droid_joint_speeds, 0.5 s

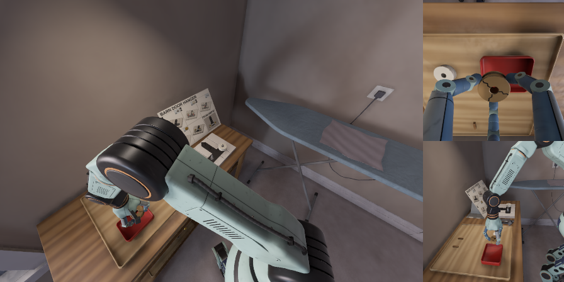R joints -48 44 93 -9 38 -30, 342 406 104, -1 -1 -100, 8 100 -1, 50, tips 0 -32 146, 29 17 146, -28 16 146. Torso joints 282. Base. Camera 43 178 790, 60 -27 -75, -42 -91 0

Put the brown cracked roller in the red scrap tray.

[-0.08, 0.18, -0.14, -0.02, -0.03, 0.10, 0.76, 0.000, 0.000, 0.000, 0.000, 0.000, 0.000, 0.000, 0.000, 0.000, 0.000, 0.000, 0.000, 0.000]
